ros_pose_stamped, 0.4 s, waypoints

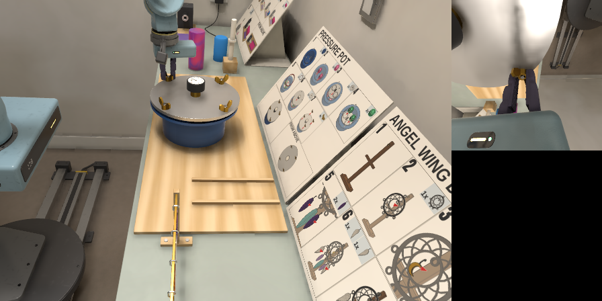R 506 126 137, 0 0 -100, -98 -20 0, 14. Base. Camera 565 -737 549, 11 79 -60, 99 -8 8
pose: {position: {x: 0.5061, y: 0.1257, z: 0.1368}, orientation: {x: -0.776, y: 0.631, z: 0.000, w: 0.001}}
gripper: {position: 0.0135}
base: {forward: 0.0000, left: 0.0000, turn_left: 0.000}

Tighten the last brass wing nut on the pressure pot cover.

pose: {position: {x: 0.5069, y: 0.1287, z: 0.1358}, orientation: {x: -0.671, y: 0.742, z: 0.000, w: 0.001}}
gripper: {position: 0.0000}
base: {forward: 0.0000, left: 0.0001, turn_left: 0.000}
